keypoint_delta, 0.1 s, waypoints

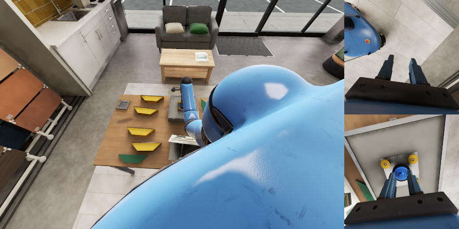R 91 743 597, -1 100 1, 5 -1 100, 30. L -441 820 -375, 0 100 0, -95 0 -33, 40. Base. Camera 854, 0 84 54, 100 0 0

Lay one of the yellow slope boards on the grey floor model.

R498499500503500498503501498 L499500500500501500500500499 B536527544
